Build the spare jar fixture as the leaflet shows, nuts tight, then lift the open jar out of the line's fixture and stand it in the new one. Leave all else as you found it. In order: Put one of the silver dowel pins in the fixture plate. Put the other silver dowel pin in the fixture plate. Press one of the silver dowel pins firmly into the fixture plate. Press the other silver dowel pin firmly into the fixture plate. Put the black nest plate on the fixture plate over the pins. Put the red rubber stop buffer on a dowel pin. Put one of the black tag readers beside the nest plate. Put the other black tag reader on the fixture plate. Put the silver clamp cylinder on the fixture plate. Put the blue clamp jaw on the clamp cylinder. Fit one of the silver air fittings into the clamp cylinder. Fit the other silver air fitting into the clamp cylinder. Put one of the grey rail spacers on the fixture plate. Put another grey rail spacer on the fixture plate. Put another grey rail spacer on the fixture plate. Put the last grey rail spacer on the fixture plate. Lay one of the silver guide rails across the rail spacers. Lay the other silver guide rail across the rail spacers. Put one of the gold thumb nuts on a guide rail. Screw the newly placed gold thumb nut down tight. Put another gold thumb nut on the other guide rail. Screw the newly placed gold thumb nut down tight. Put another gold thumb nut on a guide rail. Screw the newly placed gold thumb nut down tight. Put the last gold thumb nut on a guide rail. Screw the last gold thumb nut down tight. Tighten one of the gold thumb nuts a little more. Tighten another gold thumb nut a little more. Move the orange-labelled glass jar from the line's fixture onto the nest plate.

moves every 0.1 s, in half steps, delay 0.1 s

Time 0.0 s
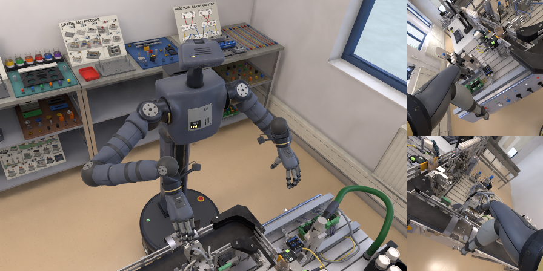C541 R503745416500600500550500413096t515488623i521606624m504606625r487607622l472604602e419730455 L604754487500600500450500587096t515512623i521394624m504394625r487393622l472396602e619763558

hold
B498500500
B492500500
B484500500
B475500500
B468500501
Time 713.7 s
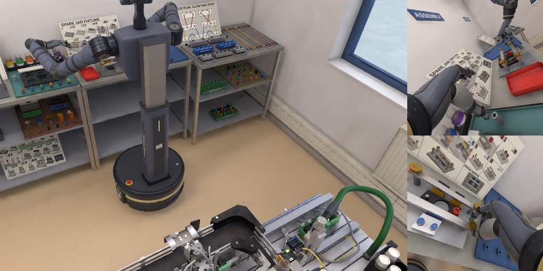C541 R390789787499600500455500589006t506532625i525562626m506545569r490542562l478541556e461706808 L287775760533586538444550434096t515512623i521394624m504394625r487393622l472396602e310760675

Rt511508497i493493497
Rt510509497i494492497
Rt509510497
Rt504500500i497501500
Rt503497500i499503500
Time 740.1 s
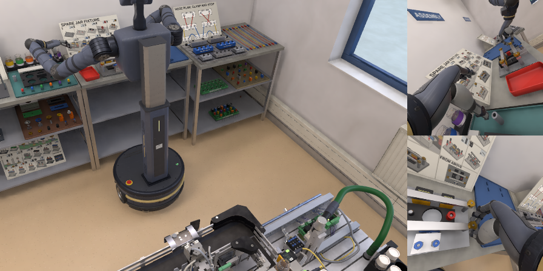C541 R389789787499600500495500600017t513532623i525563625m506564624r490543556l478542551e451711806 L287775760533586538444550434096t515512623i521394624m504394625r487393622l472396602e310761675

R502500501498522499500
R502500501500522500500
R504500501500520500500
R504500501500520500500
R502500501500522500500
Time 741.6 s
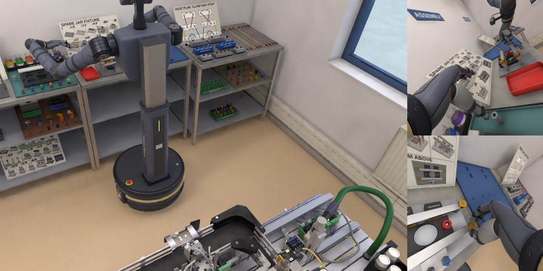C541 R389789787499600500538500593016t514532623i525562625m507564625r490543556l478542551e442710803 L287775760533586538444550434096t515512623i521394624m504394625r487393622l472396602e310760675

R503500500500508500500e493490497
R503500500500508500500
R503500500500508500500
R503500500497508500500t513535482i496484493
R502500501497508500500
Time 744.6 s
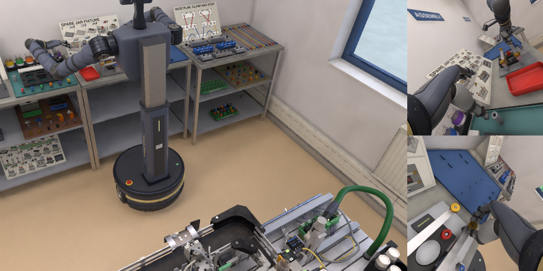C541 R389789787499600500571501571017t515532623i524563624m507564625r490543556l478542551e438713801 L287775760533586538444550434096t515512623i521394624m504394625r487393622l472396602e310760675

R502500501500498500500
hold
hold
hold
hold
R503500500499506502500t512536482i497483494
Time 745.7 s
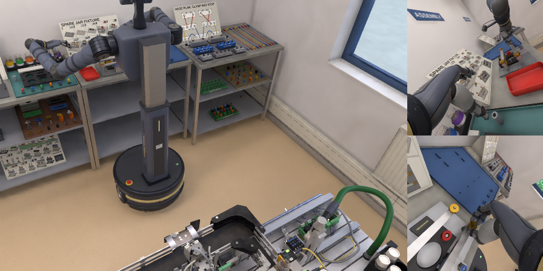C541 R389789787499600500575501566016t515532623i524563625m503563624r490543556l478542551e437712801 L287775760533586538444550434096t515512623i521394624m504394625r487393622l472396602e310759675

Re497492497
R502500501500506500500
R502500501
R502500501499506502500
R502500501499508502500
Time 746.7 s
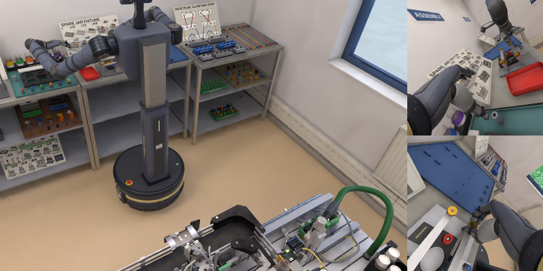C541 R389789789499600501583500556000t529551616i523558624m504561623r490543556l478542551e436712800 L287775760533586538444550434096t515512623i521394624m504394625r487393622l472396602e310760675

Rt492514493i498483493m501484493
R491496492499500502500t492514493m500486494
R488498493 L495502496
Rt492516491i496481492m497485493
Rt493516491m498484492
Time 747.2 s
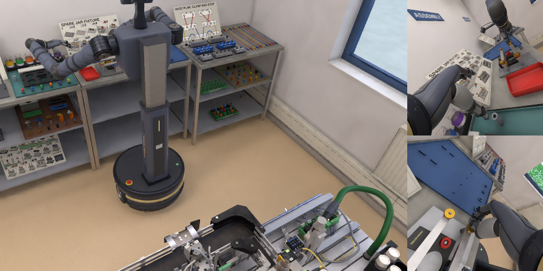C541 R391789789499600501583500555000t528554616i525559625m506557623r490543556l478542551e437712801 L287775760532587538444550434096t515512623i521394624m504394625r487393622l472396602e310760675

Ri496480492
R489500491i500479492
Rm498483492 L497502500
Rt494515491i499479491
R496500499500500500500 L496502499
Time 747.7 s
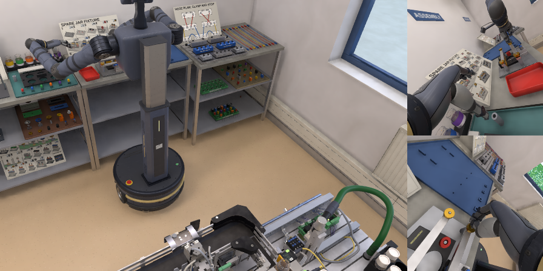C541 R391789788500600501583500555000t527556616i527560626m508557624r490543556l478542551e436712801 L287775760532587538444550434096t515512623i521394624m504394625r487393622l472396602e310760675

hold
Rt495516490i496476490m497484491
Rt495516490
hold
R493498497t497514492i501477491m500488493
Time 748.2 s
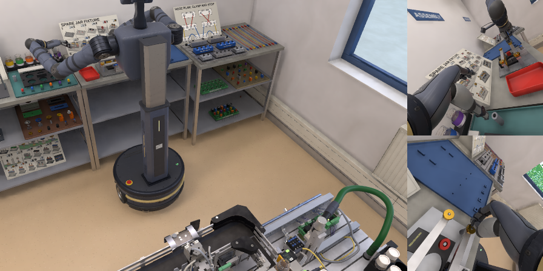C541 R391789789500600501583499555000t523557616i518560626m505552623r490543556l478542551e437712801 L287775760532586538444550434096t515512623i521394624m504394625r487393622l472396602e310760675

R496496499t497511494i502479492m501490494
R497492500t496508495i503480492m501491495
R497480500t496508496i502481493m500492496e498480499
R494470501t495507496m499493496
R494468498t494507497i497482494e495466496
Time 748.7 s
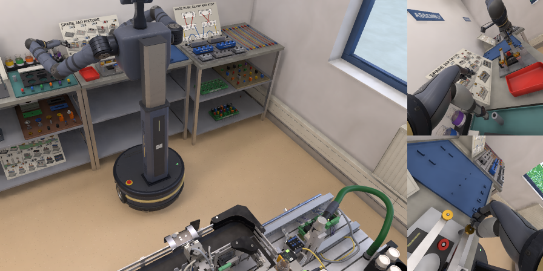C541 R392787789500600501583500555000t525555617i524560626m505547621r490543556l478542551e438709801 L287775760533586538444550434096t515512623i521394624m504394625r487393622l472396602e310760675

R498474496m500499500
R501486498t491483507i499496499m501510506r500500502l500499501
Rt491488507i499491499m501506507r500498510l501497508
Rt491490506m501505505
Rt496497501i500495499m500502501
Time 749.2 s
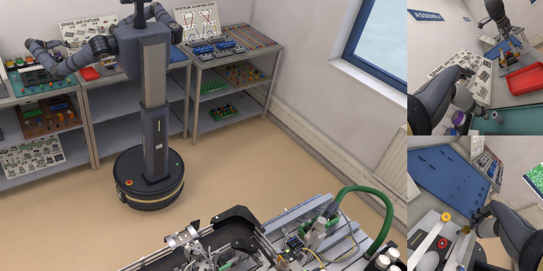C541 R391783789500600501583500555000t517543624i524555626m506551625r490541561l479540555e438705801 L287775760533586538444550434096t515512623i521394624m504394625r487393622l472396602e310759675

R498500499500498500500t499502499m500500499
R497500500500492500500t499495499i500505499m500507500
R496500505500486500500t499484501i502515501m500516501
R497502507500478500500t499479500i500518500m500520500
R497502507500472500500t499483500i500516500m500516500
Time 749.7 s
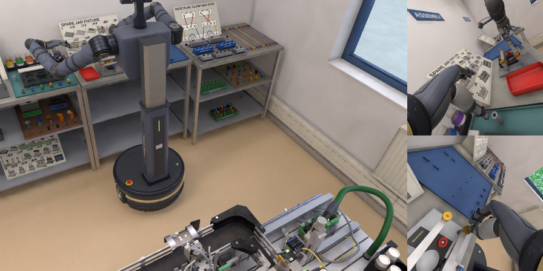C541 R391783789500600500579500562012t515534625i525561626m506561625r490541566l479539559e438704801 L287775760533586538444550434096t515512623i521394624m504394625r487393622l472396602e310759675

R494502508500470500500
R492502509500470500500t500496500
R495500509500470500500
R494500508500470500500
R494500508500470500500
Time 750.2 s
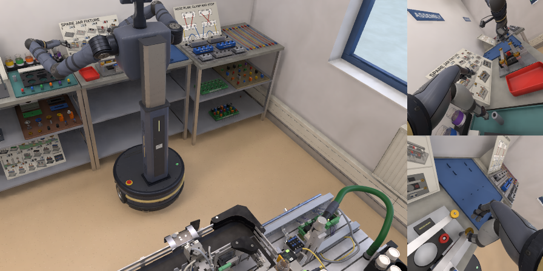C541 R389783791500600500558500582038t515520624i524573625m506573625r490541566l479539559e440702801 L287775760533586538444550434096t515512623i521394624m504394625r487393622l472396602e310759675

R494498508500470500500
R492498509502470501500
R492500509502470501500
R494500508500470500500e512484502
R494500508500472500500
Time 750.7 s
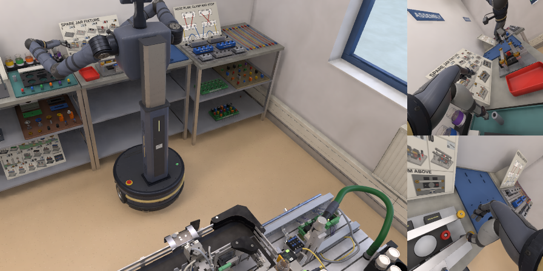C541 R387783794500600500532500595038t515520624i524573625m506573625r490541566l479539559e443699802 L287775760533586538444550434096t515512623i521394624m504394625r487393622l472396602e310759675

R494500508500472500500
R494502508500470500500
R495502509500470500500
R495502509500470500500
R495502506500470500500
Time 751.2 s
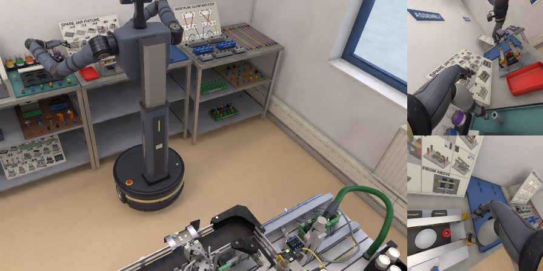C541 R385784796500600500504500600038t515520624i524573625m506573625r490541566l479539559e447696803 L287775760533586538444550434096t515512623i521394624m504394625r487393622l472396602e310759675

R494500508500470500500
R494500508500470500500
R497500507500470500500
R495500509500470500500
R492500509499470502500
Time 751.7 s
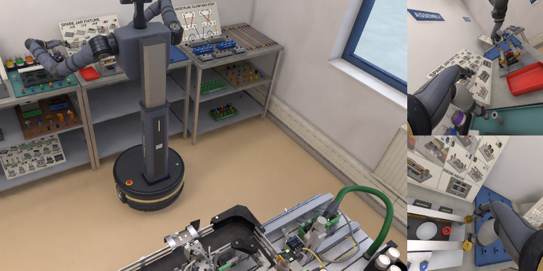C541 R384784798501600500474500597038t515520624i524573625m506573625r490541566l479539559e453695805 L287775760533586538444550434096t515512623i521394624m504394625r487393622l472396602e310759675

R494500508499470502500
R494500508502470501500
R494500508502470501500
R494500508500470500500
R495502509500472500500
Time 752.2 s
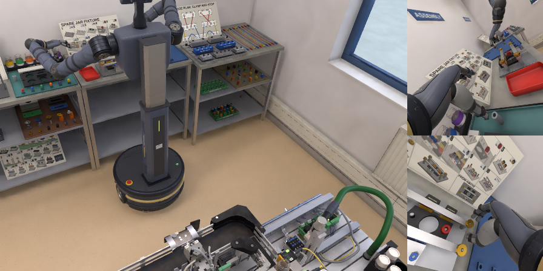C541 R382784800500600500447500585038t515520624i524573625m506573625r490541566l479539559e460694806 L287775760533586538444550434096t515512623i521394624m504394625r487393622l472396602e310759675

R494502508500472500500
R495500506499474502500e523508503
R496500505499480502500e526518506
R497500503500486500500
R499500502500490500500
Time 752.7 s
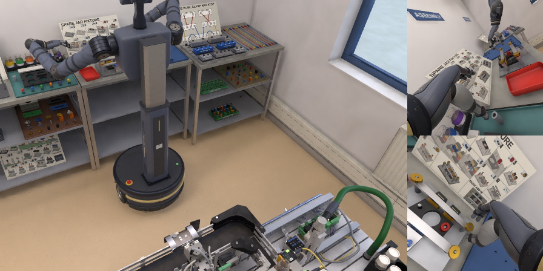C541 R380784802500600500429500571038t515520624i524573625m506573625r490541566l479539559e465696807 L287775760533586538444550434096t515512623i521394624m504394625r487393622l472396602e310760675

hold
R500500500
hold
hold
R501512498
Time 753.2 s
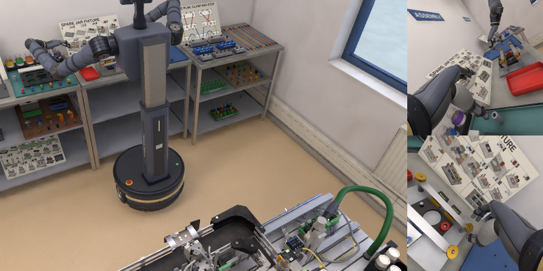C541 R380784802500600500427500568038t515520624i524573625m506573625r490541566l479539559e465696807 L287775760533586538444550434096t515512623i521394624m504394625r487393622l472396602e310760675

R501522498t500505500i500495500m500496500
R503524500t500506499i499497499m500498499
R503522503t501518496i499492498m500492498r500500498l500500498
R503512503t500503500i500498500m500499500r500500501l500500501
Rt501511498i499494499m500494499r500500499l500500499
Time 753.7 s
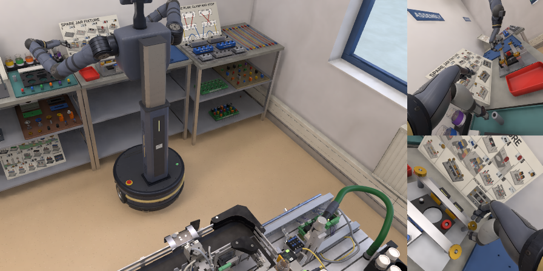C541 R381790802500600500427500568022t515530623i523567624m506567624r490541565l479539558e465700807 L287775760533586538444550434096t515512623i521394624m504394625r487393622l472396602e310760675

Rt502518494i499491498m499492497r500500497l500500498
Rt502517495i499492498m499493498r500500497l501500497
R499500502t503524490i499488496m500491496r500500497
Rt504529487i498485495m500489495r500500497l501501498
Rl500500498
Rt504532486i498482495m499486495r500500497l500500498
